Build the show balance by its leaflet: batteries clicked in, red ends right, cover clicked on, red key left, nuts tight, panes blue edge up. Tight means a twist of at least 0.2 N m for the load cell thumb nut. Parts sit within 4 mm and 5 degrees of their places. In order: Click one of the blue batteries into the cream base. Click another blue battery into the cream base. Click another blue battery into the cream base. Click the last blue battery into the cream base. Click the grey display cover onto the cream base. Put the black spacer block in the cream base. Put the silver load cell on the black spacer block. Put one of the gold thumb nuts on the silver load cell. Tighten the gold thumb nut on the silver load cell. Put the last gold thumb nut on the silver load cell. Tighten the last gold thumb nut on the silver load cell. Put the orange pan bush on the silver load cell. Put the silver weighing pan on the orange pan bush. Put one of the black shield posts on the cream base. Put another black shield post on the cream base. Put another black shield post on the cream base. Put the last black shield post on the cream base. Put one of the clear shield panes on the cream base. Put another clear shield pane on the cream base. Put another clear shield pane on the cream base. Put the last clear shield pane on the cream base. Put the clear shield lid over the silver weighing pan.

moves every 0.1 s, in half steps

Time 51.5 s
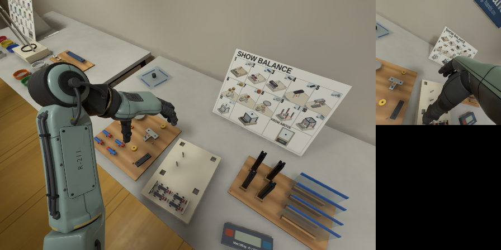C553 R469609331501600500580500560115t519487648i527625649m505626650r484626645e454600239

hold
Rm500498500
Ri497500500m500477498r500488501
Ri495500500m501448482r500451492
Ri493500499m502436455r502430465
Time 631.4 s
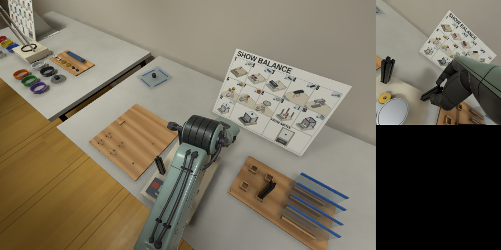C553 R523636330502600500559498581019t519529648i520581650m508553582r487549576e472600228

Rm500500506
Rt500501500m500500506r500500502
hold
hold
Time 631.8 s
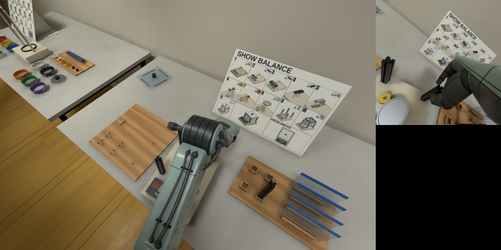C553 R523636330502600500559498581018t519530648i520582650m508552589r487549579e472600228

R500488500
R500474500
R500460500
R506454494
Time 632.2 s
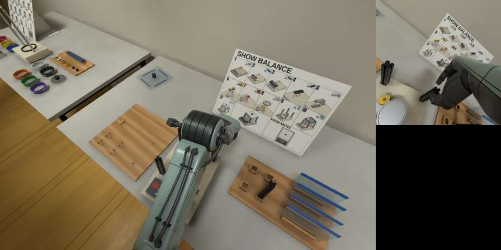C553 R523631330503600501559498581018t519530648i520582650m508552589r487549580e473600229

R523462479
R542478460499502502500
R557490448499504502500
R563498443499506502500
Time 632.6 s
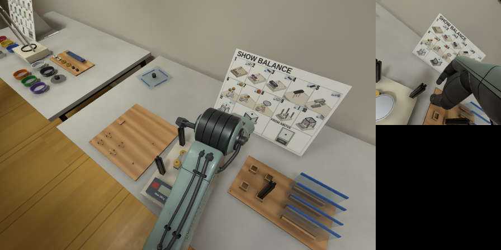C553 R531625323502600501560498580018t519530648i520582650m508552589r487549580e476600227

R563502443
R564500444500504500500
R564500444500504500500
R564500444497504501500
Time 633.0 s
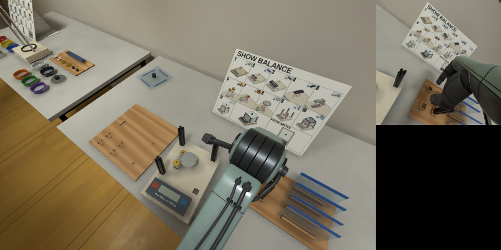C553 R544625312501600501562499578018t519530648i520582650m508552589r487549580e479600222

R563500443497504501500
R561502446500504500500
R551506454500504500500
R539510465
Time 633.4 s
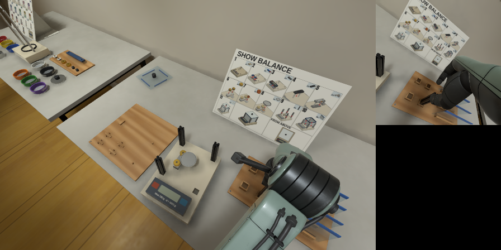C553 R557625300500600500565500576018t519530648i520582650m508552589r487549580e483600219

R522516481498502499500
R507518493
R501514498
hold
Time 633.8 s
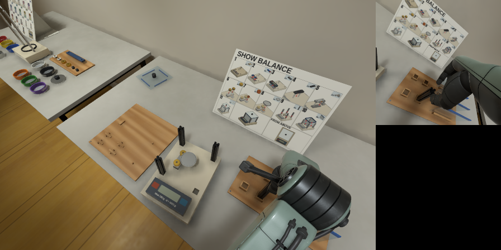C553 R561629296500600500565500576018t519530648i520582650m508552589r487549580e483600218

hold
hold
R499504502
R499508502
R497514501
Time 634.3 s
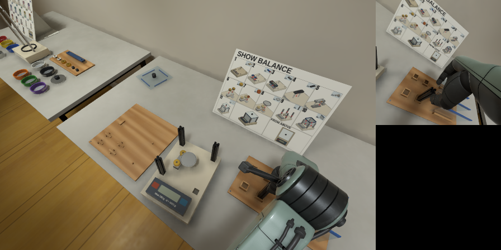C553 R561630296501600499565500576018t519530648i520582650m508552589r487549580e483600218

R497518501
R498522499502502501500
R500524500
R500522500
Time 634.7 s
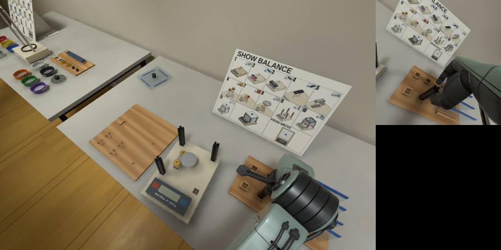C553 R561635296500600500566500575018t519530648i520582650m508552589r487549580e482601217

R499518502
R500514500
R500508500
R500504500
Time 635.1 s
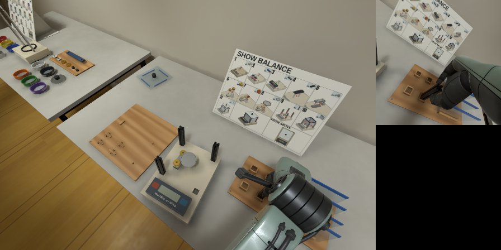C553 R561638296500600500566500575018t519530648i520582650m508552589r487549580e481601216

hold
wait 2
Rt500503500i500497500
Rt500504500i500496500
Rt500504500
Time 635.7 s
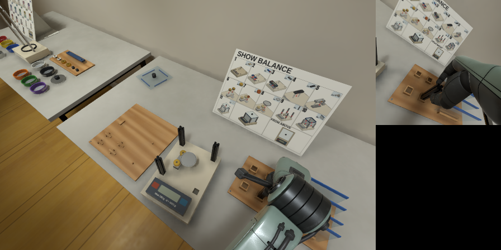C553 R561638296500600500566500575016t519531648i520581650m508552589r487549580e481601216

Rt500504500i500496500
Rt500504500i500496500
Ri501496500
Rt500503500i501495500
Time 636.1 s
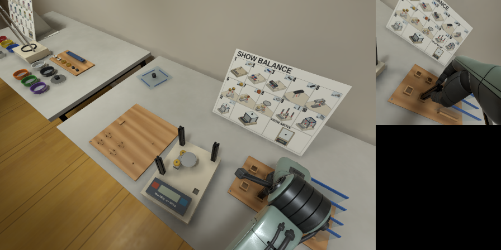C553 R561638296500600500566500575008t520537648i521575650m508552589r487549580e481601216

Rt500504500i501496500
Ri500496500
Rt500501499i500498499
Rt501505498i501493498m500500498r500500498
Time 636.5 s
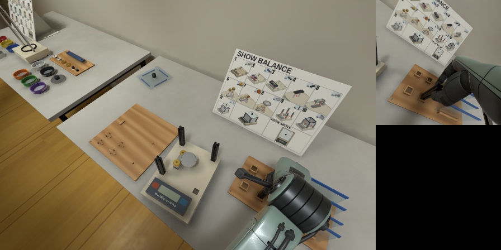C553 R561638296500600500566500575005t520538648i521572650m508552589r487549579e481601216

Rt501511497i502489497m500500496r500500496
Rt501512497i502489497
Rt501509498i501493498m500500496r500500496
Ri501492497m500500496r500500497
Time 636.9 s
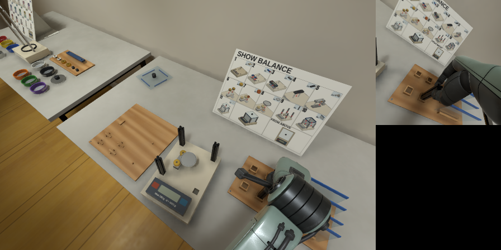C553 R561638296500600500566500575000t520542648i522569649m508553584r487549575e481601216

Ri501491497m500500496r500500497
Rt501509498m500500496r500501497
hold
Rt501510497m500500496r500501497
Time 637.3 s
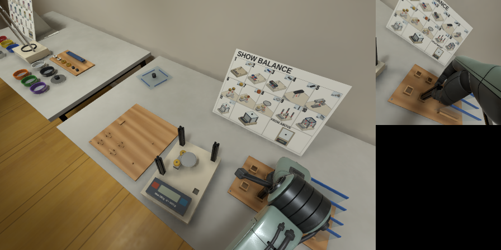C553 R561638296500600500566500575000t520542648i522569649m508553580r487550571e481601216

R500498500t501510497i502490497r500501497
R500494500t501511497i502489497m500501497
R500488500r500501498
R500484500
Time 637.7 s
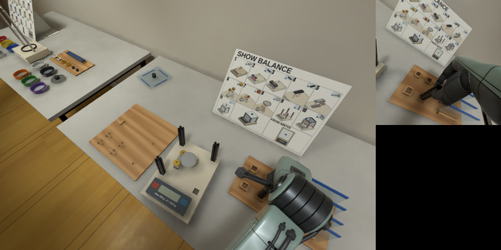C553 R561637296500600500566500575000t520542648i522569650m508554576r487551568e481601216

R500480500
R500478500
R502476501t501511497i501490496r500501500
R502476501
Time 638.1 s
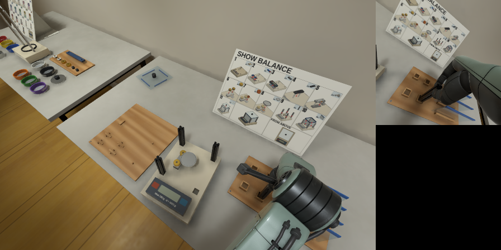C553 R561632296500600500566499575000t519543648i522567649m508554576r487551568e482601217

R500478500
R498478499
R498478499
R500480500
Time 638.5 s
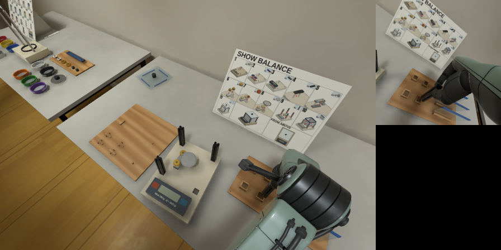C553 R561627296500600500566499575000t519543648i522567649m508554576r487552568e483600218

R500486500
hold
hold
hold
R491498499t503511497
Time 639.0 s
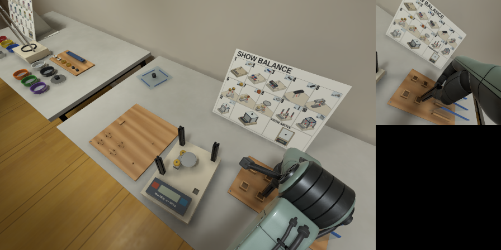C553 R561626296500600500566500575000t519543648i522567649m508554576r487552568e483600219

R479498499500498500500
R468500498
R456500498500498500500
R446500496502496501500
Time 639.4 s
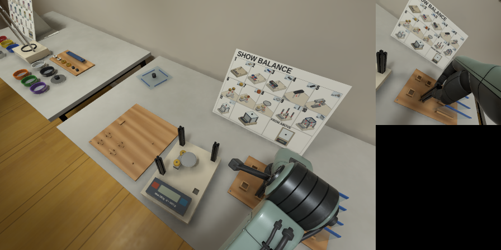C553 R554625296501600500565499576000t520543648i522567649m508554576r487552568e479602216

R437500495502496501500
R434498496502496501500
R434498496502496501500
R433500497501496503500
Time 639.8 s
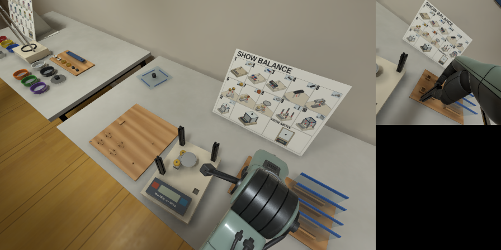C553 R540625295500600502563498578000t520543648i522567649m508554576r487552568e471604211

R433500497499496502500
R435498498500496500500
R435498498502496501500
R434500503501496503500
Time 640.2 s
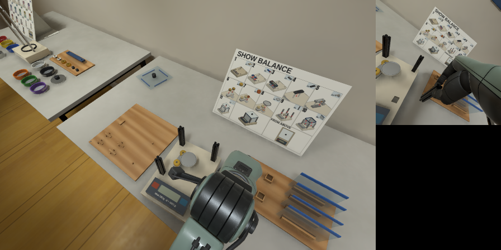C553 R527625295500600502561498579000t520543648i522567649m508554576r487552568e464605204

R434502510
R434500517
R438500519
R450502515
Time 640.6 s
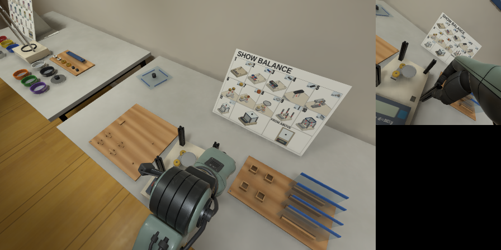C553 R510625298500600502560498580000t520543648i522567649m508554576r487552568e460605201

R465508511
R480514506
R492516502
hold
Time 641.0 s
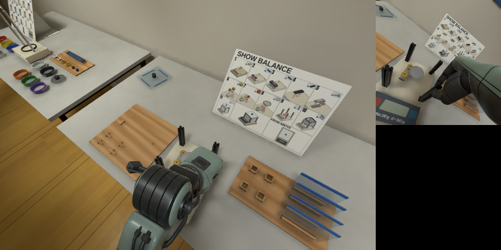C553 R505628299499600502560499580000t520543648i522567649m508554576r487552568e459606199

R500502500
hold
hold
R502500501
R501500503
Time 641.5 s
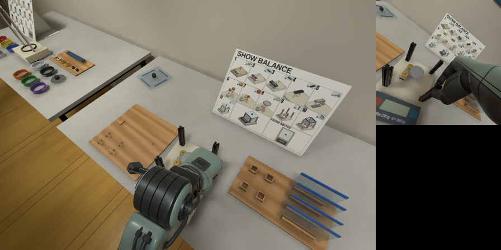C553 R505628299499600502560499580000t520543648i522567649m508554576r487552568e459606199

R501502503
hold
R500504500
R500504500
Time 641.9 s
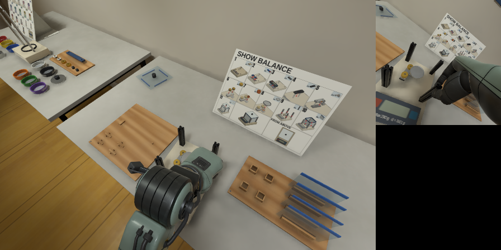C553 R505629300499600502560499580000t520543648i522567649m508554576r487552568e459606199

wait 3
R500504500
Ri502491497
hold
R499506502
